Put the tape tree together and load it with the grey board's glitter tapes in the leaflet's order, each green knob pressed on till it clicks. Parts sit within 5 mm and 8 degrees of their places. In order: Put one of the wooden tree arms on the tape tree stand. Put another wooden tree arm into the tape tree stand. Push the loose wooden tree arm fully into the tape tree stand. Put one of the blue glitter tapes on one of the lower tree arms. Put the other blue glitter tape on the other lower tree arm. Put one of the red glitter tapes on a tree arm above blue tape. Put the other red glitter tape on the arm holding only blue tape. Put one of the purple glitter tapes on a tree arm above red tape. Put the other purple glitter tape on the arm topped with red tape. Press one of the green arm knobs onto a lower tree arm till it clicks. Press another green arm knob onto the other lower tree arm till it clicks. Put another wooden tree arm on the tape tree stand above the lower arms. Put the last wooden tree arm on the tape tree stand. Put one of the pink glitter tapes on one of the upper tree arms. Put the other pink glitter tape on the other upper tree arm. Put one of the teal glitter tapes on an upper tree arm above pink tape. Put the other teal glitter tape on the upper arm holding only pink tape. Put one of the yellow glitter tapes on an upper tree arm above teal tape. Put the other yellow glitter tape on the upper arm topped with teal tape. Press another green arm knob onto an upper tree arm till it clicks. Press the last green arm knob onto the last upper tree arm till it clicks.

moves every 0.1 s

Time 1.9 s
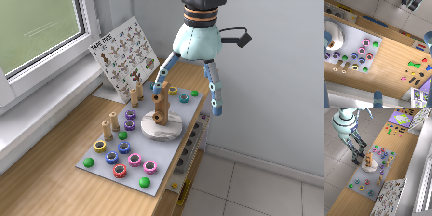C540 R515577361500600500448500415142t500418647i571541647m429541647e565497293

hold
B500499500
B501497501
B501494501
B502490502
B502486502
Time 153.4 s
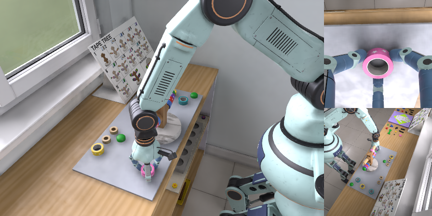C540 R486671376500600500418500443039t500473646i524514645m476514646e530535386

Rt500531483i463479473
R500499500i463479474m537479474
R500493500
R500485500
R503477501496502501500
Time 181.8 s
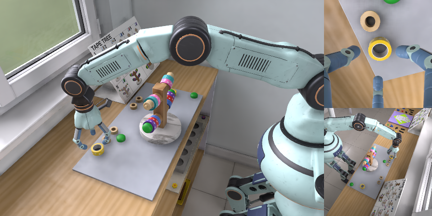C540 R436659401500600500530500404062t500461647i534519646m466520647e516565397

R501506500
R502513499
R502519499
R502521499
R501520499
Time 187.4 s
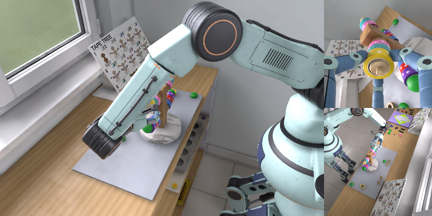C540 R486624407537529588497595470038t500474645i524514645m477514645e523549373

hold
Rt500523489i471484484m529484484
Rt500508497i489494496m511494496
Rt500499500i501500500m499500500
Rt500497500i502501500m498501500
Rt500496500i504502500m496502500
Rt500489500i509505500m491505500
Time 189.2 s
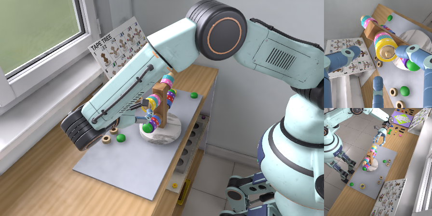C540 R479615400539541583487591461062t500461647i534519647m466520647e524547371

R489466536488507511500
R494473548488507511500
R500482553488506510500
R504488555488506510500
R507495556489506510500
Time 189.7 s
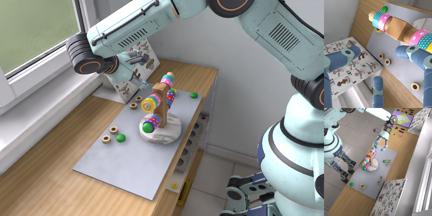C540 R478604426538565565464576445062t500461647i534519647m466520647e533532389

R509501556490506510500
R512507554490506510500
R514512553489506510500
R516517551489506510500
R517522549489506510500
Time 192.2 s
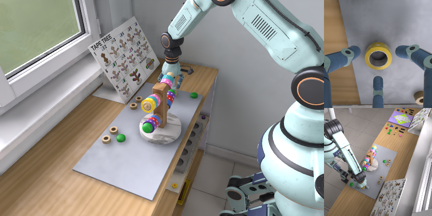C540 R509667490501600500418500443062t500461647i534519647m466520647e549542445

R500517500
R500509500
R500503500
hold
hold
Rt500512500i490494500m510494500
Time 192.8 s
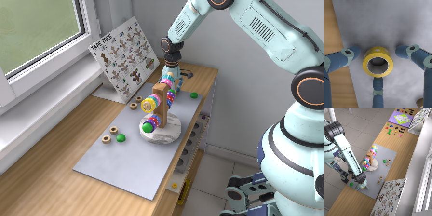C540 R509671490500600500418500443062t500462647i534519647m466520647e547545446

hold
Rt500512500i489494500m510494500
Ri495497500m504497500
Rt500506498i493496498m507496498
R500500500t500517492i479488489m521487489
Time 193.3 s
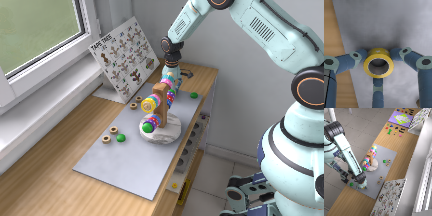C540 R509671491500600500418500443041t500473647i525514647m475515647e547545446

R500497500t500526487i468482480m532482480
R500490500t500522490i472484484m528484484
R500487500497501500500t500520490i474484485m526485485
R500488501492503501500m526485486
R500489501487505502500t500520491
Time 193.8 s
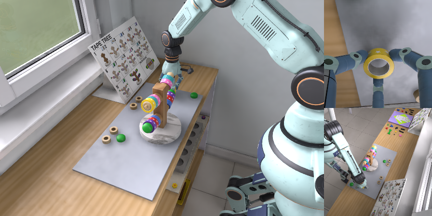C540 R509665490499600493416495445038t500475646i524514646m476514646e549544446

R500489500484506502500t500521490i473484484m527484485
R500487499483507502500t500522490i471483483m528483484
R500486498482507502500
R500485497482506503500
R500485496483506503500
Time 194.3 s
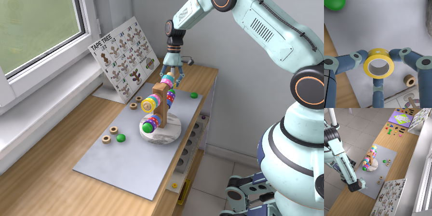C540 R508658488493592462411477460038t500475646i524514646m476514646e553549454

R500483494483507502500
R500482492482507502500
R500481491482506502500
R501481490483506502500
R501479488482507503500
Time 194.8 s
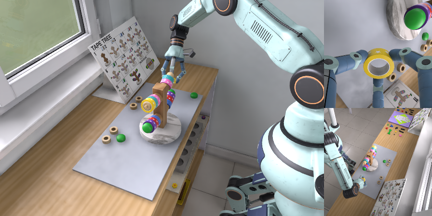C540 R508647483484576437408464481038t500475646i524514646m476514646e556554459

R502478486482507503500
R502477485482506502500
R502476483483506502500
R502475480482507502500
R502473478482507502500
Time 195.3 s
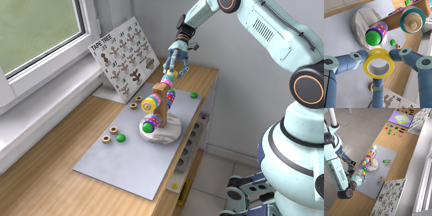C540 R509633473472551419409459506038t500475646i524514646m476514646e560553461

R502473478483506502500
R503475477485505502500
R502479480487504502500
R502486487490503502500
R501492493493502501500
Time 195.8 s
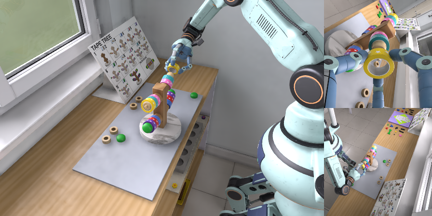C540 R510621463463530412412459523038t500475646i524514646m476514646e562547459

hold
hold
hold
R498504493
R495507487
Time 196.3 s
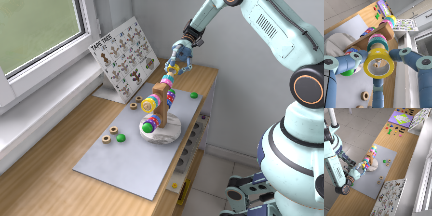C540 R509622460463528412412460524038t500475646i524514646m476514646e561547458

R494506486
R494505488
R495504487
R495504487
R495503489
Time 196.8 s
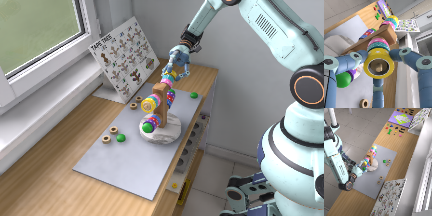C540 R506625453463529412412460524038t500475646i524514646m476514646e559545456

R496503491
R498502495
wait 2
Rt500511496i484491493m515491494
Rt500499500i499500500m501500500
Rt500498500i502501500m498501500
Rt500496500i503502500m497502500
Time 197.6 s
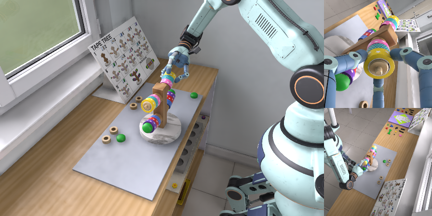C540 R506625452463529412412459524042t500473646i526515647m475515646e558545455

Rt500489500i508505500m491505500
Rt500488500i509505500m490505500
Rt500492500i506504500m494503500
hold
R502498504
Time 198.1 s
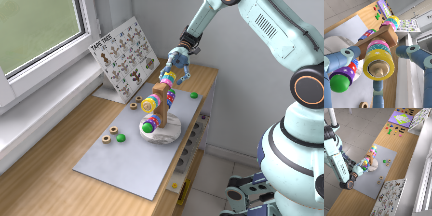C540 R506625451463529412412460524062t500461646i534520647m466520646e558545455

R505496512
R508494519502501499500
R510493522506500498500
R512494523510500496500
R513499523514500494500
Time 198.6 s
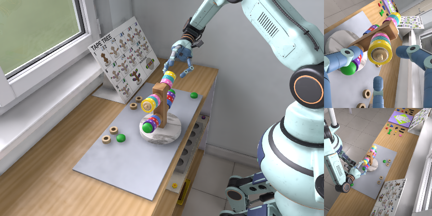C540 R510623461464537414411460521063t500461646i534520647m466520646e562543456

R515505523517500492500
R516511522518500492500
R517515520519499492500
R518519518518499492500
R517521516518500492500
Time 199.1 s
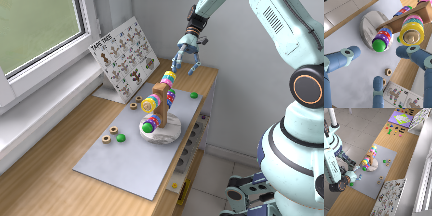C540 R519630473471567431406468509063t500461646i534520647m466520646e566536454

R517523515518500492500
R516523513519499492500
R515525511519499492500
R514525510518500492500
R514525509518500492500
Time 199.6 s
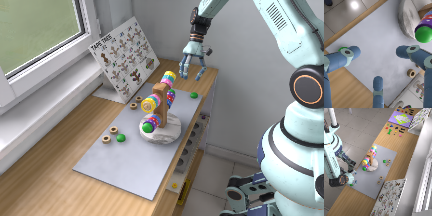C540 R528644481482589458402481500063t500461646i534520647m466520646e566531449

R513524507519500492500
R513524506519500492500
R512523505518500492500
R509519503517499493500
R506514502515499494500
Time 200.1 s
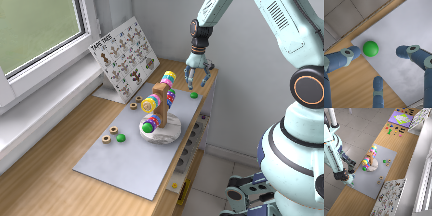C540 R535656485495599489400495495063t500461646i534520647m466520646e564528444

R503509500511500495500
R501504500507501496500
hold
hold
hold
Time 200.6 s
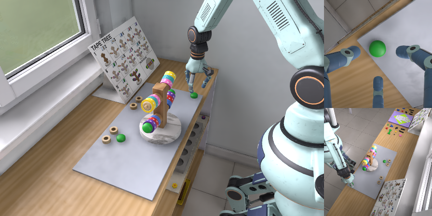C540 R536659486500600500400500495063t500461646i534520647m466520646e562527442

R500508501t500502500i496497499m504497500
R500516501t500513497i482489494m517490495
R500522501t500505500i494496499m506496499
R500523502t500517496i480488493m520489493
R500521501t500495502i508504503m493504503
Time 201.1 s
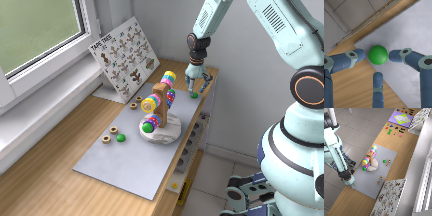C540 R536667486501600500400501495039t500470645i522513644m477513644e559533446

R500516500
R500510499
hold
Ri504503501m495503501
Rm494503501
Rt500504500i497499501m502499501
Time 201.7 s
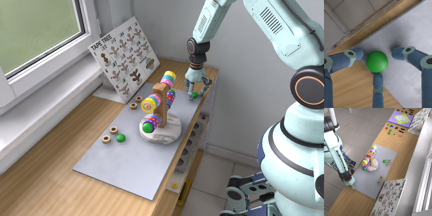C540 R536671486500600500400500495050t500466646i528516646m472516646e558535447

Rt500511500i491495501m508495501
R501501500
R501496500t500511500i490495500m510494500
R501489500499500500500t500506498i492495497m508495497
R499480500494500502500t500518492i478487487m523487487
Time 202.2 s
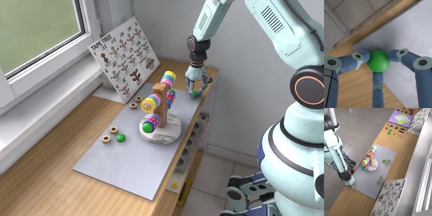C540 R536668486500600499400500495032t500477646i521512647m479512647e559534446

R498474499489500505500t500528483i465480473m535480473
R495472498485500507500t500531481i464479471m536480471
R492470496483500507500m535481473
R489470494482500508500t500529482
R487471492482500508500i465478472
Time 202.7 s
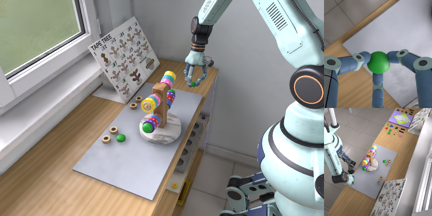C540 R532652483488595471401486497028t500479645i519512645m481511645e565530448

R487472491482500508500
R486473490482500508500
R486474489482500507500
R485474489481500507500
R485476488482500508500
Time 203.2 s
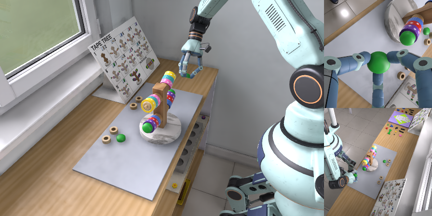C540 R524637477476578442404474504028t500479645i519512645m481511645e566534451

R485477488482501508500
R485478488481501508500
R485479488481500508500i465476472
R486481488482500507500
R487483489482500507500
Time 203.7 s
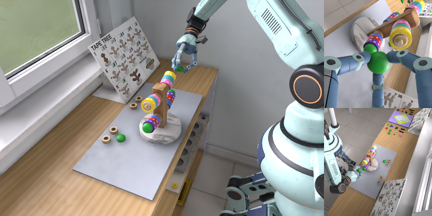C540 R515625469467552421408464514028t500479645i519512645m481511645e565540456

R489486490482500507500
R492489492484501507500
R495493495487501506500
R497497497491500504500
R499499499495500502500
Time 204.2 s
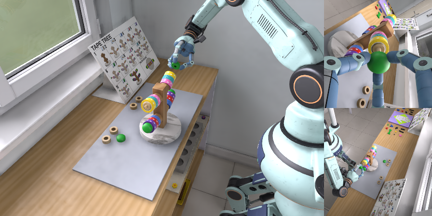C540 R512620466463530412412459523028t500479645i519512645m481511645e563547460

hold
Ri466476472m534481475
hold
R499501498
R494505491
R490508484501499499500
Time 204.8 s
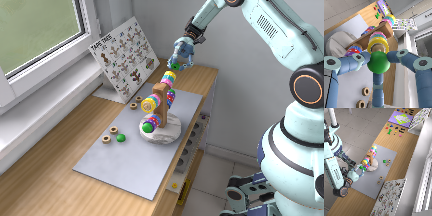C540 R511621465463529412412459524028t500479645i519512645m481511645e563548460

R491507483
R493505486i466475471
R496503490
R497502492
R498502495
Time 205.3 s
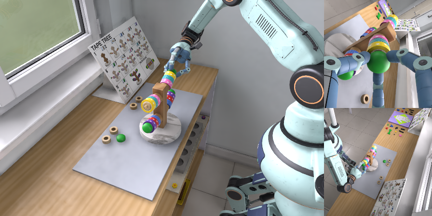C540 R508623458464530412411460523028t500478645i520511645m482511645e560546457

R499501498
hold
hold
R499501498
R498501496
R497502495
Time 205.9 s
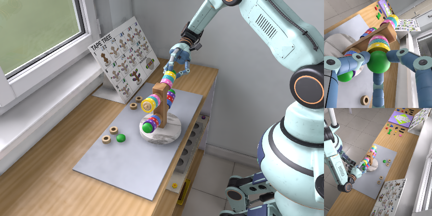C540 R507624457464530412411460523028t500478645i520511645m482511644e560546457

R497502495m532481476
hold
R498502495
hold
hold
Rt500523488i472481481m524485485
